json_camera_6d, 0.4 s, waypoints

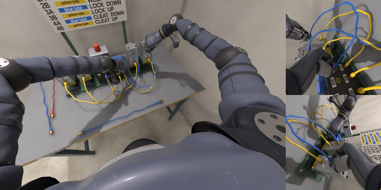R 44 -308 658, -16 8 98, -94 29 -18, 0, tips 16 37 123, 16 57 125, 6 45 62, -10 43 56, -22 42 51. L -139 -187 700, -23 -3 97, -92 34 -20, 1, tips 16 -36 124, 16 -58 126, 7 -45 63, -10 -43 56, -22 -42 51. Base. Camera 603, 0 -53 -85
{"right": {"position": [0.044, -0.308, 0.658], "rotation": [0.303, 0.952, -0.033, -0.940, 0.293, -0.178], "gripper": 0.000, "thumb": [0.016, 0.037, 0.123], "index": [0.016, 0.057, 0.125], "middle": [0.006, 0.045, 0.062], "ring": [-0.010, 0.043, 0.056], "little": [-0.022, 0.042, 0.051]}, "left": {"position": [-0.139, -0.187, 0.700], "rotation": [0.329, 0.938, 0.109, -0.917, 0.345, -0.202], "gripper": 0.001, "thumb": [0.016, -0.036, 0.124], "index": [0.016, -0.058, 0.126], "middle": [0.007, -0.045, 0.063], "ring": [-0.010, -0.043, 0.056], "little": [-0.022, -0.042, 0.051]}, "base": [0.000, 0.000, 0.000]}

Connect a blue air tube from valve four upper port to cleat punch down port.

{"right": {"position": [0.044, -0.314, 0.658], "rotation": [0.296, 0.955, -0.024, -0.942, 0.288, -0.174], "gripper": 0.000, "thumb": [0.017, 0.059, 0.114], "index": [0.020, 0.035, 0.115], "middle": [0.006, 0.045, 0.062], "ring": [-0.011, 0.043, 0.056], "little": [-0.021, 0.041, 0.051]}, "left": {"position": [-0.148, -0.193, 0.708], "rotation": [0.332, 0.937, 0.110, -0.914, 0.349, -0.208], "gripper": 0.000, "thumb": [0.014, -0.047, 0.120], "index": [0.018, -0.046, 0.121], "middle": [0.007, -0.045, 0.063], "ring": [-0.010, -0.043, 0.057], "little": [-0.021, -0.042, 0.051]}, "base": [0.000, 0.000, 0.000]}
